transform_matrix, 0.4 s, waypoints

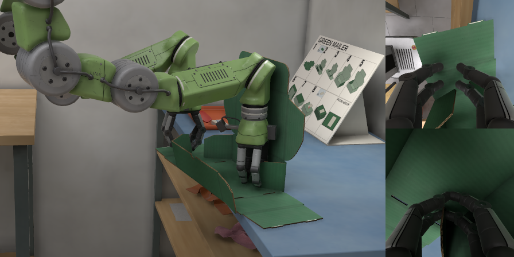R 567 -64 17, 5 -1 -100, 54 84 1, 0, tips 18 -3 145, 18 6 145, -18 -5 141, -18 -17 142. L 451 168 34, 8 0 -100, 100 -1 8, 22, tips 18 19 147, 18 -19 146, -18 -18 146, -18 19 146. Base. Camera 94 -1412 531, 22 94 -27, 97 -22 5
right matrix: -0.838 0.543 0.046 0.567 0.543 0.840 -0.013 -0.064 -0.045 0.014 -0.999 0.017; gripper: 0.000; thumb: 0.018 -0.003 0.145; index: 0.018 0.006 0.145; middle: -0.018 -0.005 0.141; ring: -0.018 -0.017 0.142
left matrix: 0.006 0.997 0.076 0.451 1.000 -0.006 -0.003 0.168 -0.003 0.076 -0.997 0.034; gripper: 0.022; thumb: 0.018 0.019 0.147; index: 0.018 -0.019 0.146; middle: -0.018 -0.018 0.146; ring: -0.018 0.019 0.146
base: 0.000 0.000 0.000

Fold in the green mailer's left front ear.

right matrix: -0.834 0.550 0.026 0.559 0.550 0.835 -0.012 -0.063 -0.029 0.004 -1.000 -0.004; thumb: 0.018 0.026 0.125; index: 0.018 -0.036 0.113; middle: -0.018 -0.034 0.118; ring: -0.018 0.015 0.125
left matrix: 0.005 0.997 0.075 0.445 1.000 -0.005 -0.004 0.199 -0.004 0.075 -0.997 0.033; index: 0.018 -0.019 0.147; middle: -0.018 -0.019 0.147; ring: -0.018 0.019 0.147
